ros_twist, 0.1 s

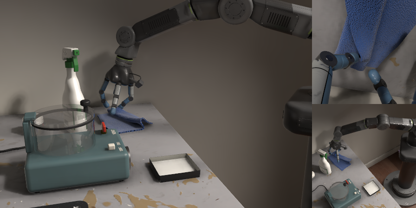R 718 201 766, 23 13 -96, 80 54 27, 29, tips 0 -23 147, 114 0 129, 0 22 147, -114 0 129. Camera -48 1204 1145, 49 -83 -29, -86 -50 -1

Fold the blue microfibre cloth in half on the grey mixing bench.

twist: {linear: {x: -0.124, y: 0.009, z: 0.133}, angular: {x: -0.23, y: -0.01, z: 0.57}}
gripper: {position: 0.029}
thumb: {thumb_x: 0.000, thumb_y: 0.000, thumb_z: 0.000}
index: {index_x: 0.000, index_y: 0.000, index_z: 0.000}
middle: {middle_x: 0.000, middle_y: 0.000, middle_z: 0.000}
ring: {ring_x: 0.000, ring_y: 0.000, ring_z: 0.000}
